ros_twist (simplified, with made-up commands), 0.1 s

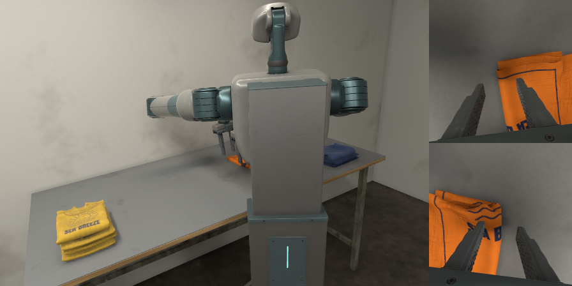R 456 121 59, 7 -2 -100, -61 79 -6, 53. L 568 211 61, 0 -8 -100, 61 -79 6, 53. Base. Camera -946 118 665, 93 10 -34, 8 -99 -8

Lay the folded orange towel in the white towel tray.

right_twist: {linear: {x: -0.001, y: -0.002, z: -0.016}, angular: {x: 0.00, y: 0.00, z: 0.00}}
right_gripper: {position: 0.053}
left_twist: {linear: {x: 0.006, y: -0.004, z: -0.021}, angular: {x: 0.00, y: 0.00, z: 0.00}}
left_gripper: {position: 0.053}
cmd_vel: {linear: {x: 0.000, y: 0.000}, angular: {z: 0.00}}
